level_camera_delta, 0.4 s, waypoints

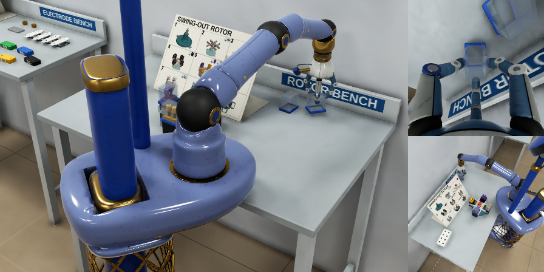R 403 874 1654, 4 100 6, 30 -7 95, 42, tips 0 -30 146, 25 15 146, -24 14 146. Base. Camera 943, 0 53 85, 100 1 0

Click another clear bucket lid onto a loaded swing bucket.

R451442476500490500485t500515494i480488490m520489490 B500500500
